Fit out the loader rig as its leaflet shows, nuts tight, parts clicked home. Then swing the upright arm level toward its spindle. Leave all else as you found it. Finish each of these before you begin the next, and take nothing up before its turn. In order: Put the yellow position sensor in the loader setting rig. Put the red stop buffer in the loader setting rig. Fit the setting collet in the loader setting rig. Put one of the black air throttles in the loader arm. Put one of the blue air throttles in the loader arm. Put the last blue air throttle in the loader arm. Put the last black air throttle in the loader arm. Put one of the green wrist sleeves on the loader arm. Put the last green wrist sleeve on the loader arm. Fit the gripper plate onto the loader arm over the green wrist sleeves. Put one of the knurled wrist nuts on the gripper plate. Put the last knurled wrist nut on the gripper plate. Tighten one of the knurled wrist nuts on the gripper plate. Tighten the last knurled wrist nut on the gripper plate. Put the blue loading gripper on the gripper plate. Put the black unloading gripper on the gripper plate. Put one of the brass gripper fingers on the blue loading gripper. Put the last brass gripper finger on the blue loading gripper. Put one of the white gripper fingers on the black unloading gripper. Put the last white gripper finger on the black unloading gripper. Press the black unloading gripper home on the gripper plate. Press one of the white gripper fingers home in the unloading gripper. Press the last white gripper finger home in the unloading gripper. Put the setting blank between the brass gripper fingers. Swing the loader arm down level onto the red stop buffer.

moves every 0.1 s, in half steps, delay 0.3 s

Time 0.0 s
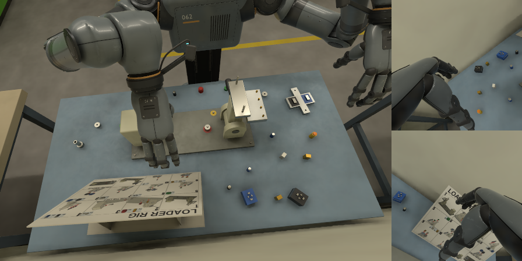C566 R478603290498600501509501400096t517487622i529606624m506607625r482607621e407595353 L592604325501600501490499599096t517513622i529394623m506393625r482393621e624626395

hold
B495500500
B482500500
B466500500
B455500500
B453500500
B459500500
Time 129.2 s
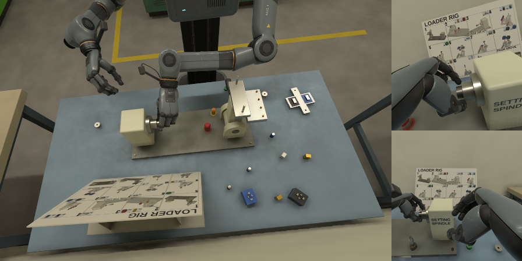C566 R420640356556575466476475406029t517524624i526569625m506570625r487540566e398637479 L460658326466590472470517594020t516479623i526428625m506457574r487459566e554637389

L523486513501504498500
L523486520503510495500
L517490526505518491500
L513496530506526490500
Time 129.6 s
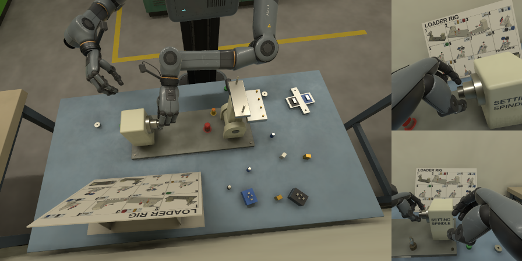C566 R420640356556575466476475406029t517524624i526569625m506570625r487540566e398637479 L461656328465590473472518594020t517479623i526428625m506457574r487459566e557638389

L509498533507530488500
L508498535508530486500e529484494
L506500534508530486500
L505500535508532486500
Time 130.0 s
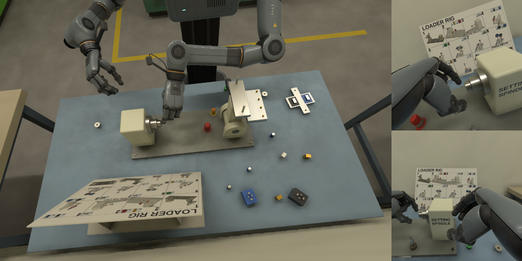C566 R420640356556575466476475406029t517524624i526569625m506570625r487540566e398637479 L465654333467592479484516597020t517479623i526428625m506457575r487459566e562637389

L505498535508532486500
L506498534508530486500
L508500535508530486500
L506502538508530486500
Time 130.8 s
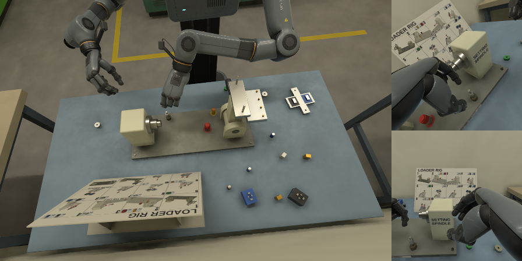C566 R420640356556575466476475406029t517524624i526569625m506570625r487540566e398637479 L468654350485599503534503594020t517479623i526428625m506457575r487459566e572631387

L494556575491526492500
L493556572490522494500
L494552561491518495500
L495546541496514495500
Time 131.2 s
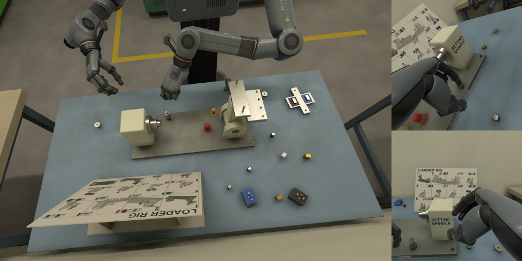C566 R420640356556575466476475406029t517524624i526569625m506570625r487540566e398637479 L467663363493600502553502585020t517479623i526428625m506457575r487459566e575633389

L497540521499508497500
L499534509e501506505
L500532504
L499528502
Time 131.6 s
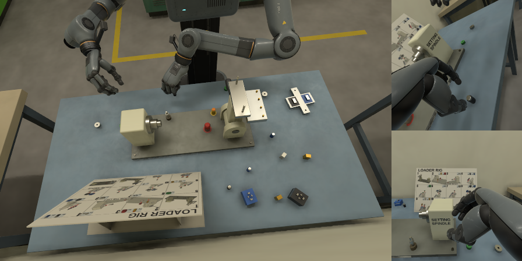C566 R420640356556575466476475406029t517524624i526569625m506570625r487540566e398637479 L466674375497600497563504577020t517479623i526428625m506457575r487459566e575637391

L499526502
L500520500
L500512500
hold
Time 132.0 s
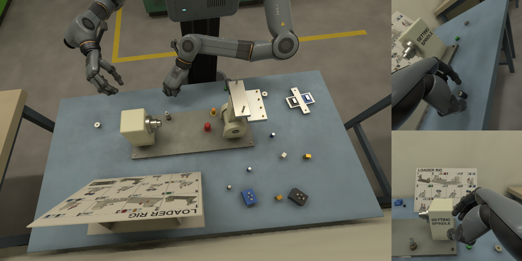C566 R420640356556575466476475406029t517524624i526569625m506570625r487540566e398637479 L466680375497600497563504577020t517479623i526428625m506457575r487459566e575638393

hold
hold
L501500498
L504500498t500501501
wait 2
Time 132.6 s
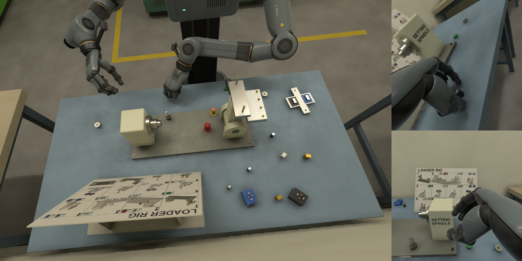C566 R420640356556575466476475406029t517524624i526569625m506570625r487540566e398637479 L466683375497600497563504577020t517479623i526428625m506457575r487459566e575639393

L500500500t500501500
hold
Lt500497500i500502500
Lt500494500i500504500
Li500504500
Lt500494500i500505500
Lt500495500i500504500
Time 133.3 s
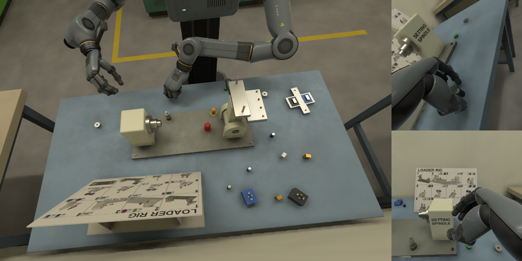C566 R420640356556575466476475406029t517524624i526569625m506570625r487540566e398637479 L466682375497600497563504577019t517478624i526429625m506457575r487459566e575639393

Lt500496500i500505500
Lt500495500i500505500
Lt500495500i500505500
Lt500495500i500505500
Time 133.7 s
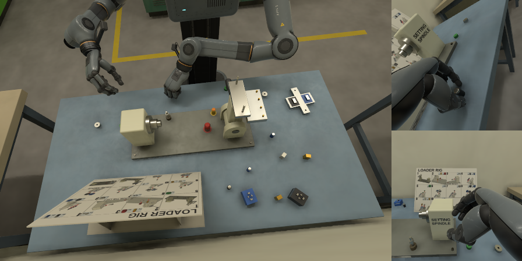C566 R420640356556575466476475406029t517524624i526569625m506570625r487540566e398637479 L466682375497600497563504577008t517471624i525435625m506457575r487459566e575639393

Li500505500
Lt501494498i500505498
Lt501488496i499510496m500500497r500500497
Lt502483494i499515494
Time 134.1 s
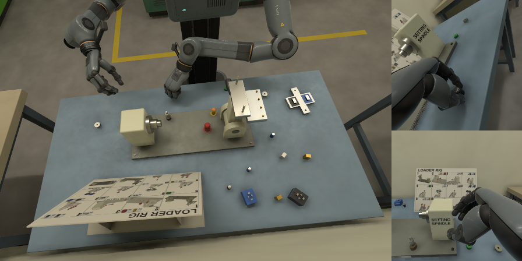C566 R420640356556575466476475406029t517524624i526569625m506570625r487540566e398637479 L466682375497600497563504577002t517467624i525439625m506457575r487459566e575639393

Lt502485495m500500497r500500497
Lt504485495i499516494m500500497r500500497
Lm500500497r500500497
Lm500500497r500500497
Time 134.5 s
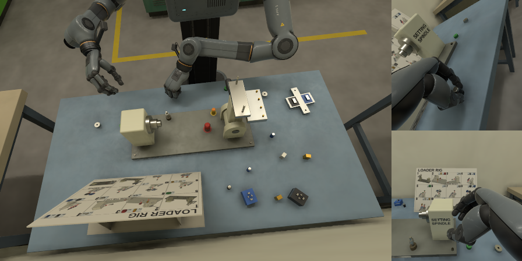C566 R420640356556575466476475406029t517524624i526569625m506570625r487540566e398637479 L466683375497600497563504577000t516465623i525440625m506457572r487459564e575639393

hold
Lm500500497r500499497
hold
hold
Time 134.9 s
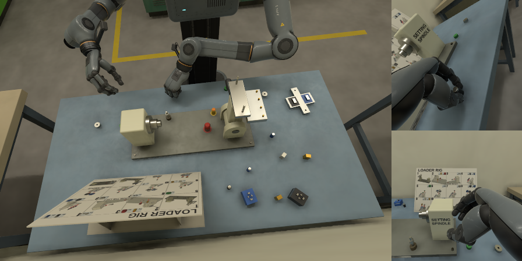C566 R420640356556575466476475406029t517524624i526569625m506570625r487540566e398637479 L466683375497600497563504577000t515465623i525441625m506457568r487459560e575639393

L500492500m500499498r500499498
L500484500
L500468500
L501454498
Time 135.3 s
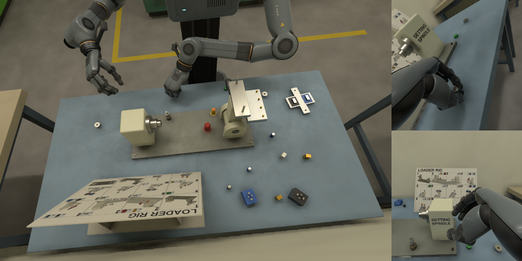C566 R420640356556575466476475406029t517524624i526569625m506570625r487540566e398637479 L466682375497600497563504577000t515465623i525441625m506456565r487458557e575639393

L508440491e505474480
L513430482
L519420474
L524414470
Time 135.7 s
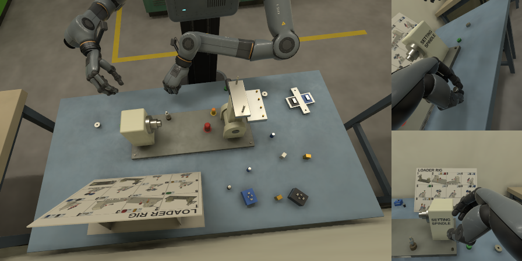C566 R420640356556575466476475406029t517524624i526569625m506570625r487540566e398637479 L467673374496600497563504577000t515465623i525441625m506456564r486458556e576635391

L523410467e516454479
L524410466
L528414463t506485495m500499499
L534418462
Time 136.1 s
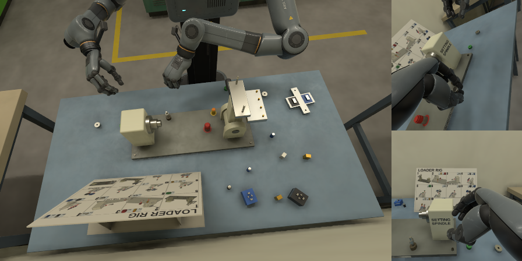C566 R420640356556575466476475406029t517524624i526569625m506570625r487540566e398637479 L472654368496600497563504577000t515465623i525441625m506456564r486458556e579627387

L544422461
L549426459
L551426456
L551426456
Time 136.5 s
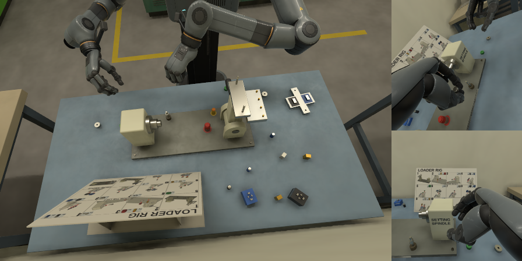C566 R420640356556575466476475406029t517524624i526569625m506570625r487540566e398637479 L479636360497600497563504577001t517465623i525441625m506455563r486458556e584619384

L551428456
L553432457
L555436460
L562442464e534468513
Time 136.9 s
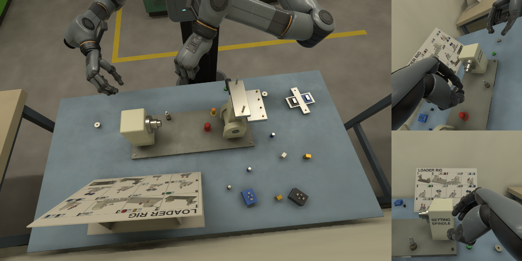C566 R420640356556575466476475406029t517524624i526569625m506570625r487540566e398637479 L490620350496600497564504577001t517465623i525441625m506455563r486458556e590611385

L574458471
L585474477
L591488483
L593494487
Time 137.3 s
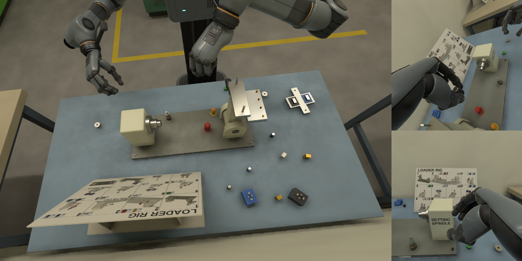C566 R420640356556575466476475406029t517524624i526569625m506570625r487540566e397637479 L504608343497600497564504577001t517465623i525441625m506455563r486458556e598605388

L595498488
L595504488
L592516489
L586530492
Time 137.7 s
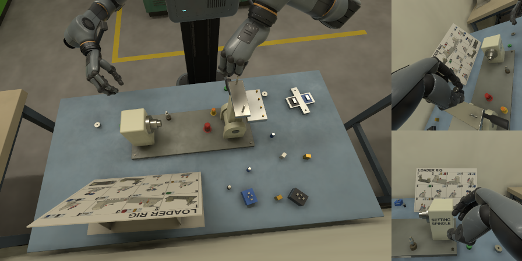C566 R420640356556575466476475406029t517524624i526569625m506570625r487540566e397637479 L524607339496600497563505577001t517465623i525441625m506455563r486458556e609606399

L576544496
L563552499
L539548500
L519542499
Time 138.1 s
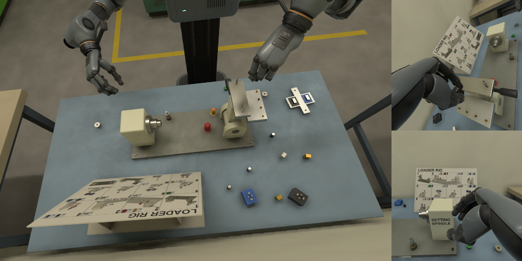C566 R420640356556575466476475406029t517524624i526569625m506570625r487540566e397637479 L543613338496600497563505577001t517465623i525441625m506455563r486458556e618609412

L504538498
L498536499
L496536500
L495536501
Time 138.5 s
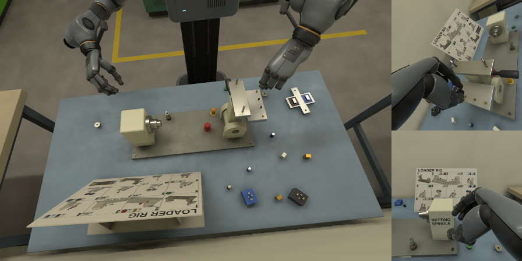C566 R420640356556575466476475406029t517524624i526569625m506570625r487540566e397637479 L549621337496600497563504577001t517465623i525441625m506455563r486458556e620612418

L493534500
L494530499
L496522500
L497512501
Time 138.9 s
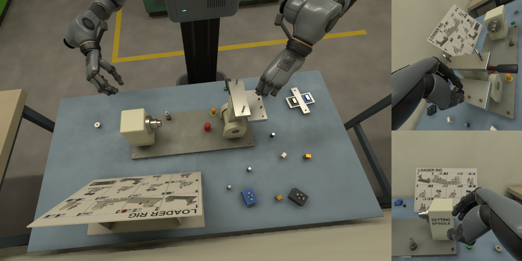C566 R420640356556575466476475406029t517524624i526569625m506570625r487540566e397637479 L547630337497600497563504577001t517465623i525441625m506455563r486458556e620616421

L499506502
hold
hold
Lt503485495
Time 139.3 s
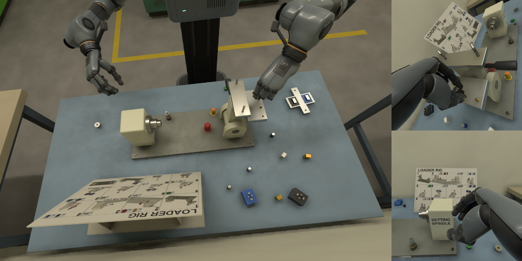C566 R420640356556575466476475406029t517524624i526569625m506570625r487540566e397637479 L547633337497600497563504577001t517465623i525441625m506455563r486458556e620617421

hold
hold
L500502500
L500506500
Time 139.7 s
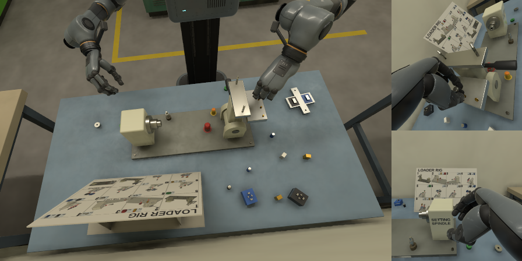C566 R420640356556575466476475406029t517524624i526569625m506570625r487540566e397637479 L547633337497600497563504577001t516465623i525441625m506455563r486458556e620617421

L502508501
L502510501
L501508503
L499508502
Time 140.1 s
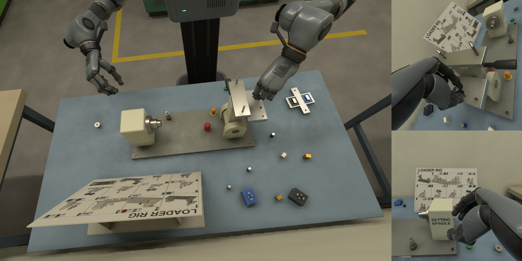C566 R420640356556575466476475406029t517524624i526569625m506570625r487540566e397637479 L547635337497600497563504577000t516465623i525441625m506455563r486458556e620618422

L500506500
L500506500
L500508500
L500506500
